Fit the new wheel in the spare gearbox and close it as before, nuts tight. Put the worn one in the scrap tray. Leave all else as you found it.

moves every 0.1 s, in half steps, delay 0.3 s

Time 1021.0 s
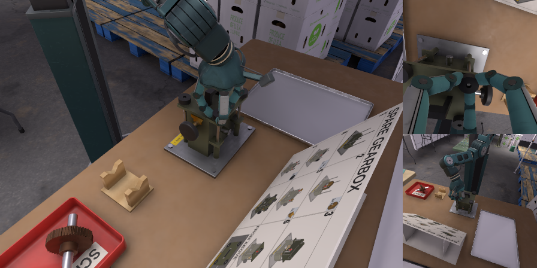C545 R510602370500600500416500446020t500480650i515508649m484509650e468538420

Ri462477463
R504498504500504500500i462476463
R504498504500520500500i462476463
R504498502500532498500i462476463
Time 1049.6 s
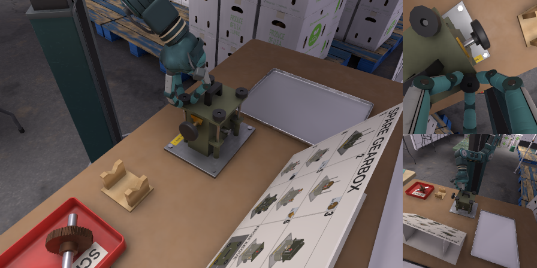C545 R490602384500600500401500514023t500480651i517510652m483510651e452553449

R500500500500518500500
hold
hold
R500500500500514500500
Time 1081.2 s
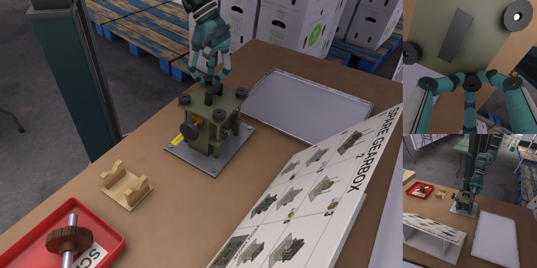C545 R506601406501600500419501559019t500484651i518511653m486508652e448555465

Rt500492501i505503500m494504500
Rt500489500i508505500m491505500
Rt500491500
Rt500493500
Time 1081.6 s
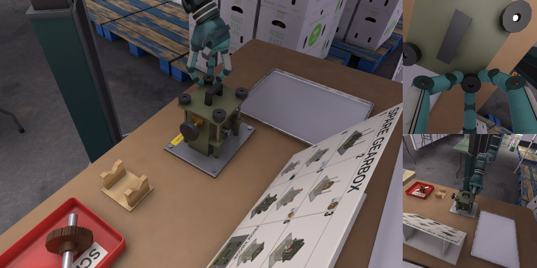C545 R505602405500600499419500559030t500478652i521512652m480511652e448555465

hold
R502500502500498500500i501500501m499501501
R500500502500486500500t500500501
R500502502502468500500t500503499i495497499m504498499
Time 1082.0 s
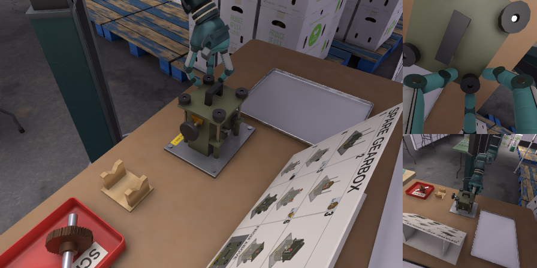C545 R505602405500600499419500559047t500468652i528516652m473515652e448555465

R500502500502446500500t500501500i499500500m500500499
R500502500500426500500m499500500
R500500500500418500500
R502500498502426500500
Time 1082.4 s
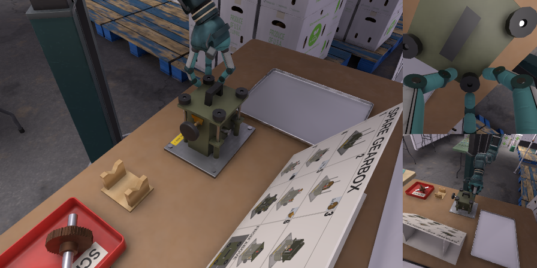C545 R505602406500600500408500538043t500470652i526515652m475515652e448555464

R502500498502456498500
hold
hold
hold
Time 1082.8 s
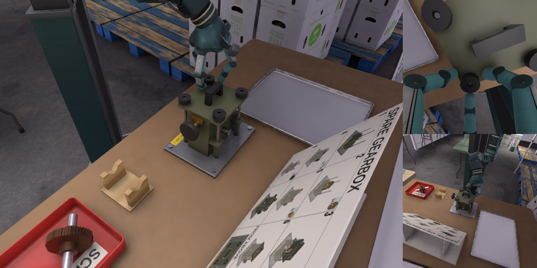C545 R505602406500600500401500489046t500469652i527516652m473516652e451554458

hold
Rt500505500i495497500m505497500
Rt500510500i490495500m510494500
Rt500511500i490494500m510494500
Rt500503499i495497498m504497498
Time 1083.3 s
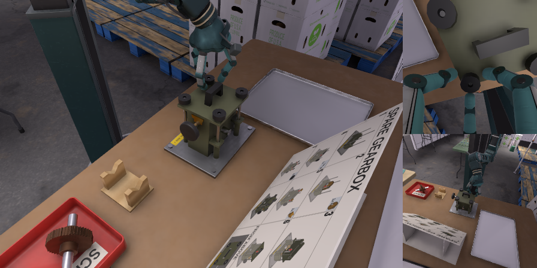C545 R505602406500600500401500489046t500469652i527516652m473516652e451554458

Rt500512495i484491492m516491492
Rt500522488i472484482m527484482
Rt500525488i470482480m530483480
Rt500519491i475486485m524486486
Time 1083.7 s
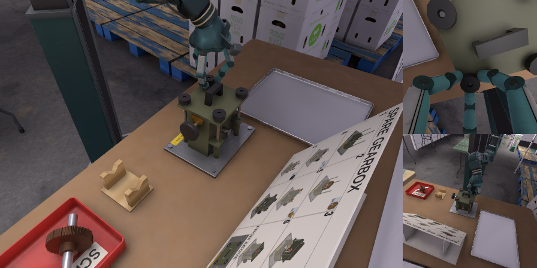C545 R505602406500600500401500489027t500478652i519511652m481511652e451554458

R500498500500506500500t500519490i473485483m525486484
R500500498500520500500t500522488i470483480m528484481
R500500498500530500500t500525486i467481476m531482477
R500500500500534500500t500526485i466480475m532482476
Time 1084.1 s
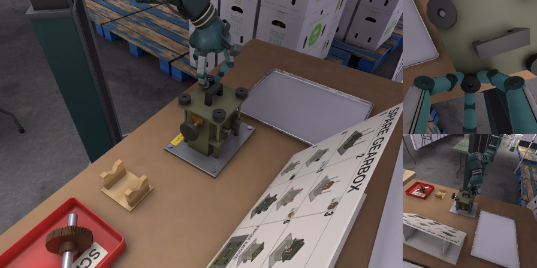C545 R505602406500600500400500490023t500481651i518510651m484509651e451554459

R498500500500526500500m533482475
R498500502500512500500i468482476
hold
hold
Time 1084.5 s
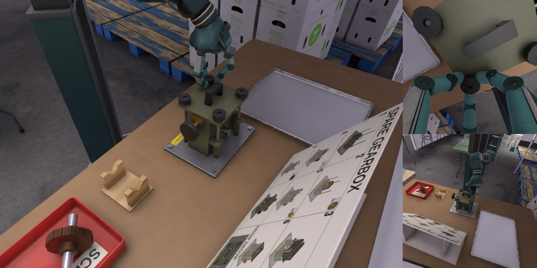C545 R505602405501600500401501511022t500482651i516509651m482510651e450555461

R500500506t500513494i483490491m519489490
Rt500501500i499500500m501500500
Rt500499500i501500500m499500500
Rt500498500m499500500
Rt500498499i500500499m499500499
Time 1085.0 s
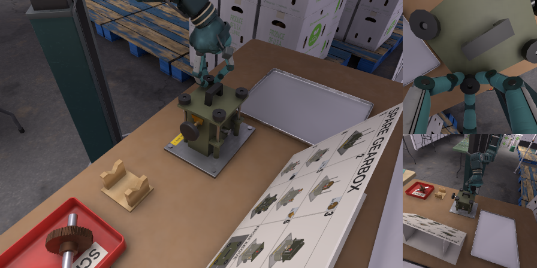C545 R505602405500600500401500512023t500481651i517510651m481511652e450555461

Rt500498499i501501499m498501499
Rt500491500i508505500m493504500
Rt500490502i511506501m492505501
R498500498t500491502
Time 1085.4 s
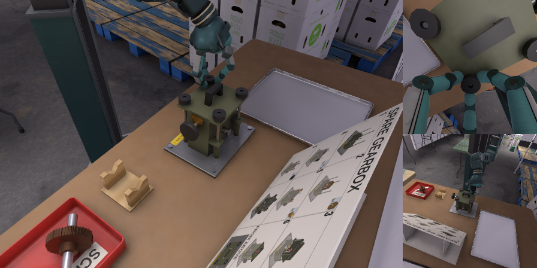C545 R505602406500600500401500513027t500479651i519511651m480512652e450555461

hold
R500500500t500497500
Ri501500500
R500492500t500499500
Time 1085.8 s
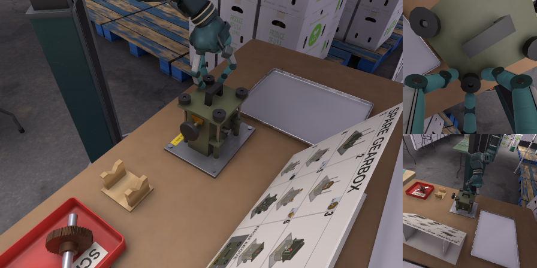C545 R505602406501600500401501513047t500469652i528516652m473516652e450555461

R502476500500496500500
R502474498500494500500
R502486500
hold
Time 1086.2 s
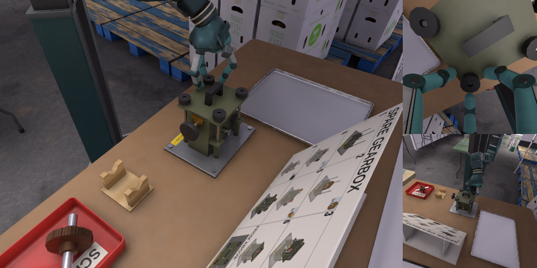C545 R505600406500600500401500512050t500467652i529517652m472516652e450555461

R500500500
hold
R502492498500492500500t500501500m501499500
R506476494500482500500t500507498i492495498m508495497
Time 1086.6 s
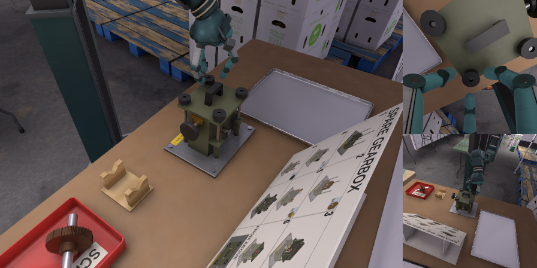C545 R505598406500600500401500510050t500467652i529517652m472516652e451555460

R513468489500474500500t500502500i499499500m501499500
R523470484500468500500t500505498i494496498m506496498
R534482477500466500500t500498501i502501501m497502501
R544492469500466502500m497502501
